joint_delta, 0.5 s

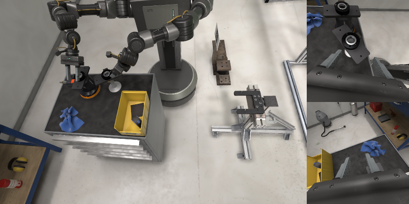R joints 129 60 -107 109 -73 -16 -36, 613 -440 1055, 73 -11 -67, -15 -99 0, 46. L joints 108 -13 -94 58 -52 42 -110, 503 -233 991, -24 -61 -75, -93 37 0, 94. Torso joints 587. Camera 1118 170 1772, -45 -18 -87, -11 98 -15

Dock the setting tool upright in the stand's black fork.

R499500500501501499501500 L452397442321625594504500 T501
